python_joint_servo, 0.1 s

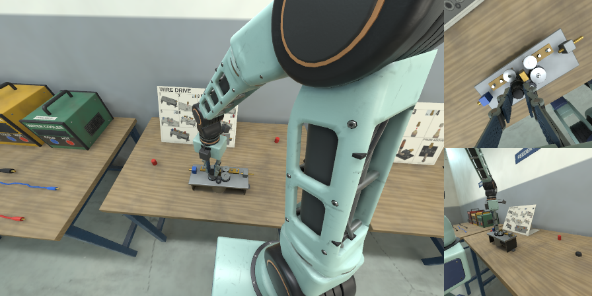R joints -25 16 11 125 -4 39 56, 344 217 141, 0 1 -100, -30 -95 0, 25. Torso joints 380. Base. Camera -3 143 692, 64 6 -76, 10 -100 0
arm.servo_j([-0.434, 0.288, 0.184, 2.173, -0.073, 0.686, 0.976])
arm.gripper.move(0.025)
torso.move(0.380)
base.move(0.000, 0.000, 0.000)

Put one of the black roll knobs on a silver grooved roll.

arm.servo_j([-0.435, 0.293, 0.183, 2.174, -0.075, 0.680, 0.978])
arm.gripper.move(0.000)
